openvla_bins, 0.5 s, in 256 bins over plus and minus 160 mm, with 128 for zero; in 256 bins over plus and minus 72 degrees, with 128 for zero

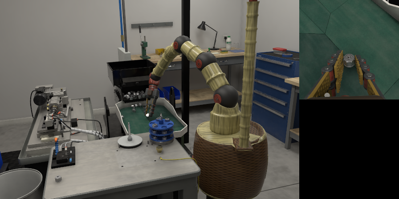R -9 100 1974, -18 97 -16, -90 -10 42, 26. Base. Camera 690, -4 -95 -31

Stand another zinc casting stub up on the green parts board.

128 137 131 128 128 128 73 128 128 128
